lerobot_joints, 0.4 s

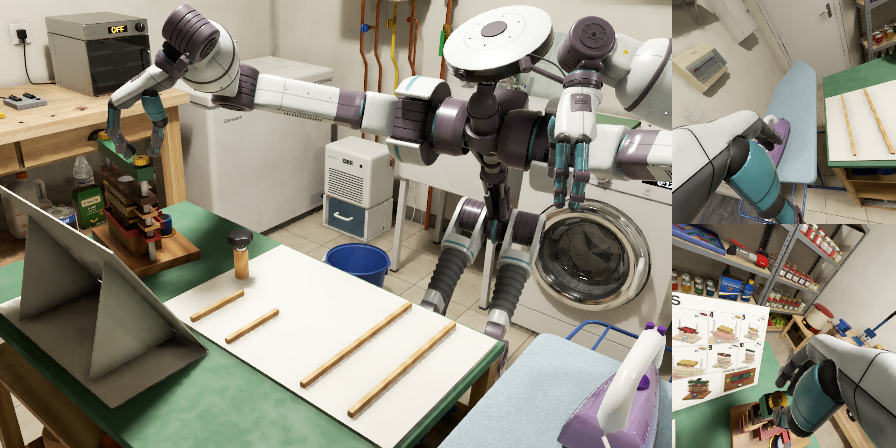R joints 143 61 -79 91 59 -111 75, 779 -515 279, 0 0 -100, 53 -85 0, 26, tips 20 34 153, 35 82 154, 8 80 154. L joints 152 65 -71 136 91 -111 86, 515 251 286, 0 0 -100, -94 -34 0, 119, tips 21 14 152, 30 -130 154, 6 -130 154. Torso joints 280. Camera 1583 394 684, -78 -44 -44, -50 87 3
{"right_j1.pos": 142.8, "right_j2.pos": 61.3, "right_j3.pos": -78.8, "right_j4.pos": 91.5, "right_j5.pos": 59.5, "right_j6.pos": -110.5, "right_j7.pos": 75.2, "right_grip.pos": 22, "right_thumb_x.pos": 19.9, "right_thumb_y.pos": 34.4, "right_thumb_z.pos": 152.7, "right_index_x.pos": 34.7, "right_index_y.pos": 81.5, "right_index_z.pos": 154.5, "right_middle_x.pos": 8.3, "right_middle_y.pos": 80.3, "right_middle_z.pos": 153.9, "left_j1.pos": 152.2, "left_j2.pos": 65.0, "left_j3.pos": -70.7, "left_j4.pos": 136.1, "left_j5.pos": 91.2, "left_j6.pos": -111.5, "left_j7.pos": 86.0, "left_grip.pos": 100, "left_thumb_x.pos": 21.4, "left_thumb_y.pos": 13.6, "left_thumb_z.pos": 151.9, "left_index_x.pos": 29.9, "left_index_y.pos": -129.6, "left_index_z.pos": 153.6, "left_middle_x.pos": 5.8, "left_middle_y.pos": -130.1, "left_middle_z.pos": 154.5, "t1.pos": 279.5}

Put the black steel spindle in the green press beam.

{"right_j1.pos": 144.1, "right_j2.pos": 61.1, "right_j3.pos": -77.5, "right_j4.pos": 97.5, "right_j5.pos": 63.9, "right_j6.pos": -109.8, "right_j7.pos": 72.4, "right_grip.pos": 33, "right_thumb_x.pos": 21.4, "right_thumb_y.pos": 26.9, "right_thumb_z.pos": 152.8, "right_index_x.pos": 33.7, "right_index_y.pos": 89.2, "right_index_z.pos": 154.6, "right_middle_x.pos": 9.0, "right_middle_y.pos": 89.3, "right_middle_z.pos": 153.9, "left_j1.pos": 152.2, "left_j2.pos": 65.0, "left_j3.pos": -70.7, "left_j4.pos": 136.1, "left_j5.pos": 91.2, "left_j6.pos": -111.5, "left_j7.pos": 86.1, "left_grip.pos": 100, "left_thumb_x.pos": 21.4, "left_thumb_y.pos": 13.5, "left_thumb_z.pos": 151.9, "left_index_x.pos": 29.9, "left_index_y.pos": -129.6, "left_index_z.pos": 153.6, "left_middle_x.pos": 5.8, "left_middle_y.pos": -130.1, "left_middle_z.pos": 154.5, "t1.pos": 279.6}
